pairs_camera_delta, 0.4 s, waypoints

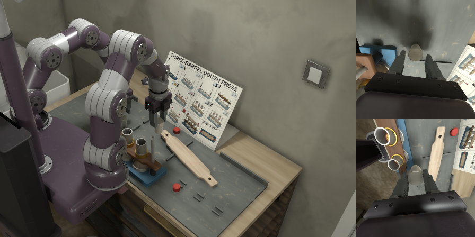R -75 9 1497, -4 76 65, 68 -46 57, 40. L -250 -23 1761, -4 76 65, 74 -41 53, 52. Base. Camera 1226, 4 -76 -65

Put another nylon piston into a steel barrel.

R: position x=-41 y=+10 z=-14 rotation rx=+0.0 ry=-0.3 rz=+0.5 grip=-3 | L: position x=+0 y=+0 z=+0 | base forward=+0 left=+0 turn_left=+0.0
